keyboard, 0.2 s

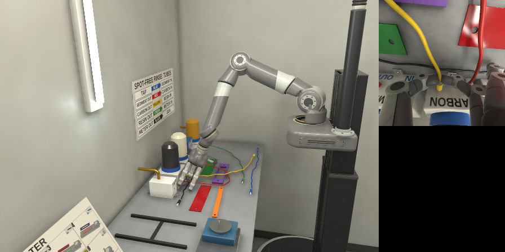R -22 739 1429, -38 92 9, -24 -1 -97, 1, tips 0 -17 157, 30 108 170, 0 7 159, -30 108 169. Base. Camera 1570, -1 30 95, 100 3 0

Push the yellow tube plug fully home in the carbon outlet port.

> a3 r1 x1 index 0 -1 1 ring 0 -5 3
